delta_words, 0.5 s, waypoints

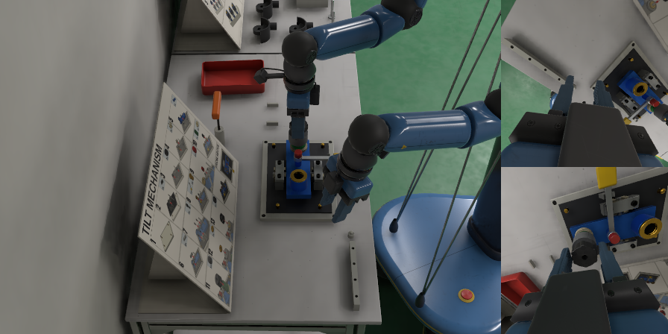R 66 1171 1203, 0 100 0, -10 0 -100, 48. L 127 1159 941, -24 97 1, -47 -13 87, 37. Base. Camera 1286, -3 74 68, 100 4 0

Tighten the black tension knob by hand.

R right 1 cw 12 close 19 L right 0 B500500500
